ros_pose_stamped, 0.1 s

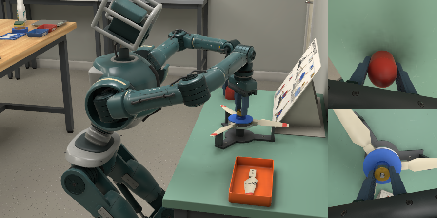R 462 -5 105, 0 0 -100, -65 76 0, 28. L 379 388 19, 1 0 -100, 87 -49 1, 49. Base. Camera 613 -1713 791, -23 90 -37, 97 24 -1
right_pose: {position: {x: 0.4620, y: -0.0050, z: 0.1050}, orientation: {x: 0.345, y: -0.939, z: -0.002, w: 0.002}}
right_gripper: {position: 0.0284}
left_pose: {position: {x: 0.3789, y: 0.3884, z: 0.0194}, orientation: {x: 0.862, y: 0.506, z: 0.002, w: 0.002}}
left_gripper: {position: 0.0488}
base: {forward: 0.0000, left: 0.0000, turn_left: 0.000}

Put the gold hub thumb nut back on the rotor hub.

right_pose: {position: {x: 0.4620, y: -0.0050, z: 0.1010}, orientation: {x: 0.146, y: -0.989, z: -0.002, w: 0.002}}
right_gripper: {position: 0.0004}
left_pose: {position: {x: 0.3788, y: 0.3885, z: 0.0193}, orientation: {x: 0.862, y: 0.506, z: 0.002, w: 0.003}}
left_gripper: {position: 0.0392}
base: {forward: -0.0002, left: 0.0001, turn_left: 0.000}
